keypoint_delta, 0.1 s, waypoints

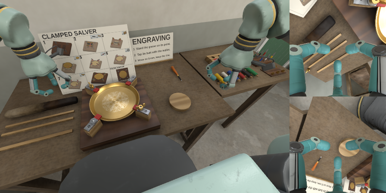R 303 324 357, 0 100 0, -94 0 -35, 36, tips 0 -26 132, 23 13 133, -22 13 132. L -352 341 338, 0 100 0, 99 0 14, 36, tips 0 26 133, 22 -13 132, -22 -13 132. Base. Head -17 49. Camera 1288, 0 75 66, 100 0 0

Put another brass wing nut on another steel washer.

R500501501506499502498500498t500500500i501499499m500500500 L378500429482500539520500458t500501500i499500500m500500500 B500500500 E501500
